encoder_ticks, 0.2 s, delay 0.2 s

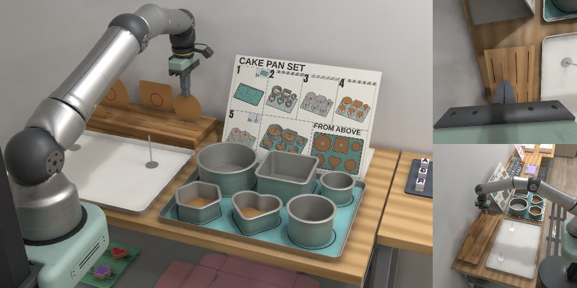R joints 8 63 18 48 -17 71 100, 744 -9 977, 0 0 -100, -100 7 0, 0. Torso joints 590. Base. Camera -776 -733 1736, 81 33 -49, 36 -93 -3
2137,2764,2255,2592,1856,2860,3191,0,590,0,0,2048

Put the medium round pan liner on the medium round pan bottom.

2141,2717,2257,2595,1864,2911,3167,0,590,0,0,2048
